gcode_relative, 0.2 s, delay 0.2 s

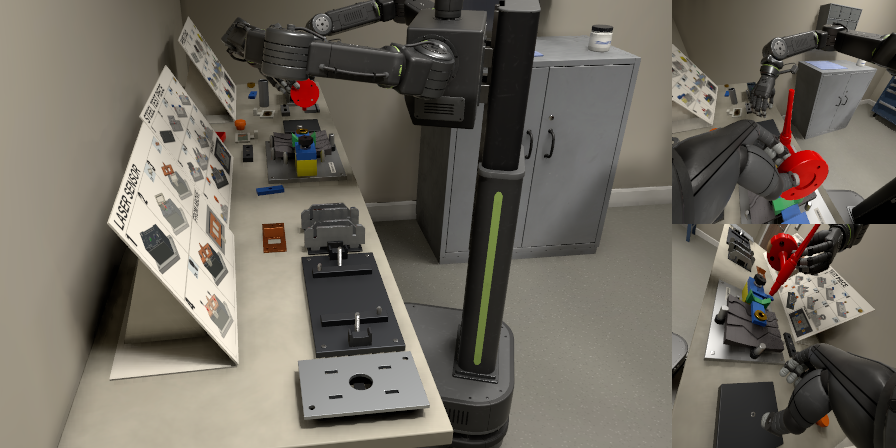R 474 -222 122, -1 0 -100, 33 94 0, 48, tips 12 9 104, 18 70 105, 3 70 105, -10 71 102, -23 72 92. L 418 38 221, -66 -12 -75, -31 94 12, 11, tips 13 -26 104, 17 -50 105, 4 -50 105, -11 -49 101, -23 -47 92. Base. Camera -55 1534 644, 21 -86 -47, -97 -24 0

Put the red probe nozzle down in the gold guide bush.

T1 G91 G1 X-0.2 Y-0.5 Z0.0 A0.0 B0.0 C0.0 S48.8
T2 G91 G1 X-0.2 Y-0.5 Z0.1 A0.0 B0.0 C0.0 S0.0
M100 (base) 0.9 1.7 -0.3
